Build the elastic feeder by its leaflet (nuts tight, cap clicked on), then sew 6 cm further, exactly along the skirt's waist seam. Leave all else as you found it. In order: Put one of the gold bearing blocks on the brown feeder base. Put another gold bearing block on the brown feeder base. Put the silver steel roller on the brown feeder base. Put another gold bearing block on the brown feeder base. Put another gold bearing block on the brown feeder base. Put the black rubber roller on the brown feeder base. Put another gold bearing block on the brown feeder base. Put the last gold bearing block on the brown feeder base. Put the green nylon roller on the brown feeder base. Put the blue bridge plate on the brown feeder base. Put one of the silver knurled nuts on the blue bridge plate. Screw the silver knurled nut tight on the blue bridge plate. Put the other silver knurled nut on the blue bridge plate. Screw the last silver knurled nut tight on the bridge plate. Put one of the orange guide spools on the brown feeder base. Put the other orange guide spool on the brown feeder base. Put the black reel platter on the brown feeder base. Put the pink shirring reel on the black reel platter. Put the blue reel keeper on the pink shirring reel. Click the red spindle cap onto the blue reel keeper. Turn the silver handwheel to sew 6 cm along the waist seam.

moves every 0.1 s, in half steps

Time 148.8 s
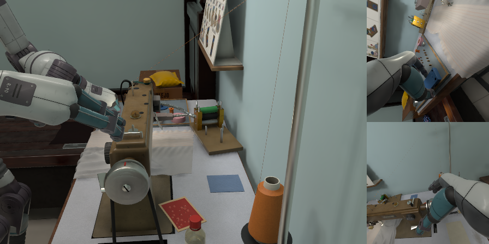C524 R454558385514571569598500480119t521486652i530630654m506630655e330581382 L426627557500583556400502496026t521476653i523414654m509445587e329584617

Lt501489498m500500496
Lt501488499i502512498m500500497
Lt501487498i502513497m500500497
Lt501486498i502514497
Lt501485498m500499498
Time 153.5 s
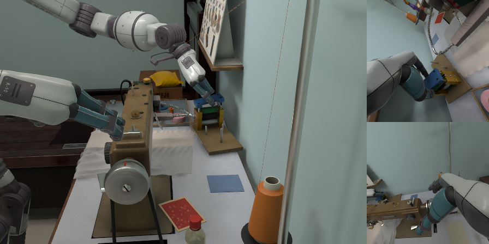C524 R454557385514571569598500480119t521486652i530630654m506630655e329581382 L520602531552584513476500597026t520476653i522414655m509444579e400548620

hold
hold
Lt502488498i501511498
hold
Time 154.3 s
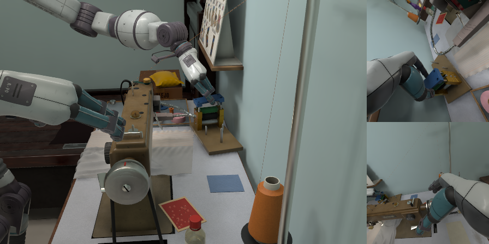C524 R454557385514571569598500480119t521486652i530630654m506630655e329581382 L521601531549586512474501597026t521475653i523414655m509444579e401547619

L501490502496496508500t501489499i501510498
L501494502t501493499i501506499
L501498502501498502500t501492499
Lt501492499
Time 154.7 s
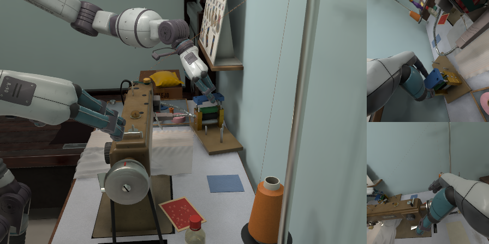C524 R454557385514571569598500480119t521486652i530630654m506630655e329581382 L521600532546588512472501596026t521476653i523414655m509444579e402546619

hold
hold
L500504500500502500500
L500508500
L500510500500502500500
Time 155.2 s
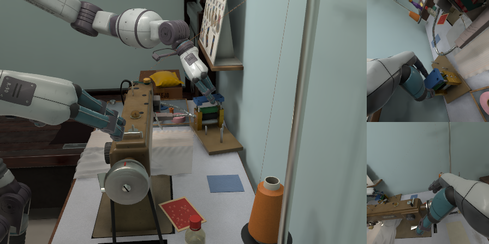C524 R454557385514571569598500480119t521486652i530630654m506630655e329581382 L521601532546588512473501596026t521476653i523414655m509444579e402547619

L502510499
L503510501498502501500
L501510502
L501510502
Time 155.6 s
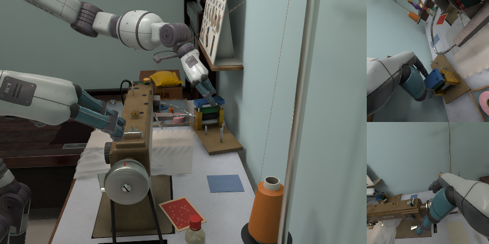C524 R454557385514571569598500480119t521486652i530630654m506630655e329581382 L521603532546588511474502597026t521476653i523414655m509444579e402547619

L500510500
L500510500
L500510500
L500510500
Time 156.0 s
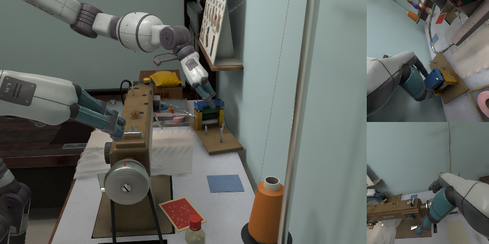C524 R454557385514571569598500480119t521486652i530630654m506630655e329581382 L521606532546588510474502597026t521476653i523414655m509444579e401548618

L500510500
L499510498
L499508498
hold
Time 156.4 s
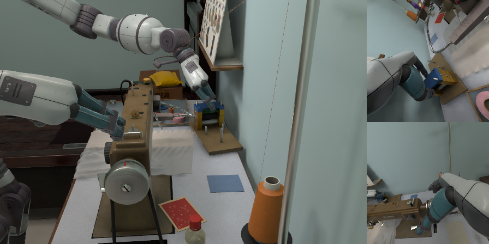C524 R454557385514571569598500480119t521486652i530630654m506630655e329581382 L521608532546588511474502597026t521476653i523414655m509444579e401549617

L498502501
hold
L500502500
Lt501494499i501506499
Lt500498500i500502500
Lt500501500i500499500
hold
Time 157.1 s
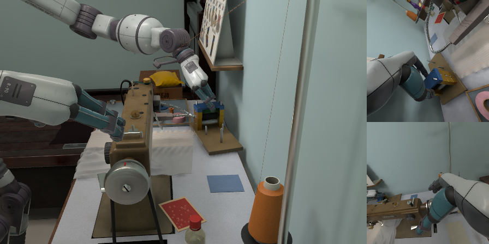C524 R454558385514571569598500480119t521486652i530630654m506630655e329581382 L521608532546588511474502597028t521477653i522412655m509444579e401549617

Lt500501500i500499500
Li500499500
Lt501503500i500497500
Lt500506500i499492500m500501504
Lt500505500m500500507
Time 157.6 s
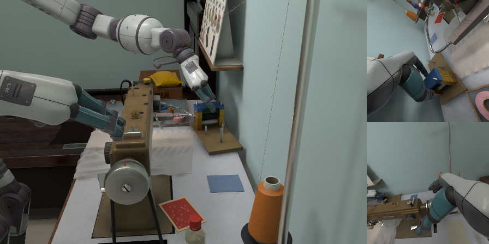C524 R454557385514571569598500480119t521486652i530630654m506630655e329581382 L521608532546588511474502597033t521480653i522408655m509445580e401549617

Lt500501500m500500507
Lm499500508
Lt501498500m499501506
L500498500m500501505
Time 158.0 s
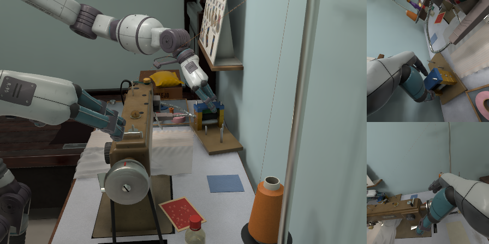C524 R454557385514571569598500480119t521486652i530630654m506630655e329581382 L521608532546588511474502597036t521481653i522404655m508445590e401549617

L494486500501500497500
L484472501500500494500
L455466504501500489500
L423470509501500485500t500498500i500502500
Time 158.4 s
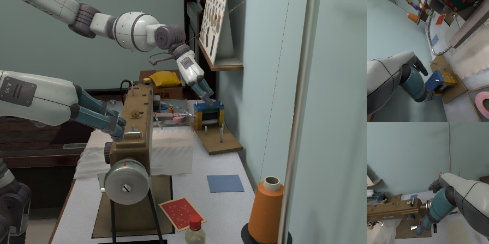C524 R454558385514571569598500480119t521486652i530630654m506630655e329581382 L517603532550586511474503597035t521480653i521404655m509446592e397549622

L400492523502500480500t500495500i500506500
L391518534501498478500t500492500i501509500
L399538538500498475500t500490500i501506500e396510566
L415548535500498468500t500496500i501506500e402506555
